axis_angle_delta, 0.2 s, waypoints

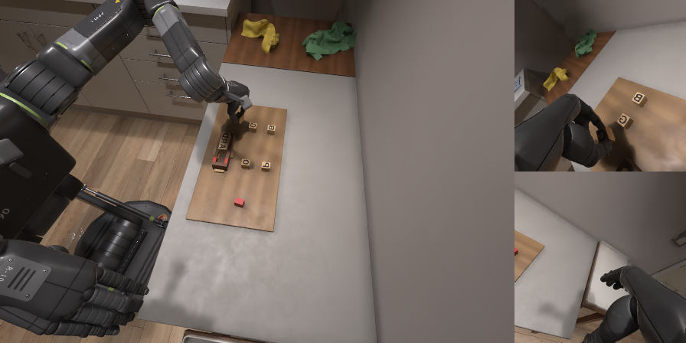R 421 -62 251, 0 0 -100, 100 0 0, 96, tips 15 -12 123, 21 106 124, 4 106 125, -13 107 122, -28 104 102. L 431 435 90, 0 0 -100, -22 -98 0, 9, tips 15 -29 124, 16 -63 125, 7 -44 63, -10 -41 57, -22 -41 52. Camera 636 -21 638, -14 46 -87, 95 32 2

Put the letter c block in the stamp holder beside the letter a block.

right position: 0.0 0.0 0.0; rotation: 0.64 -0.76 0.09 0.1
left position: -0.4 -4.9 0.0; rotation: 0.00 0.00 -1.00 27.5; gripper: 0.0; thumb: 0.2 -2.0 -0.6; index: 0.3 1.8 -0.6; middle: 0.0 -0.1 -0.1; ring: 0.0 0.0 0.0; little: 0.0 0.0 -0.1
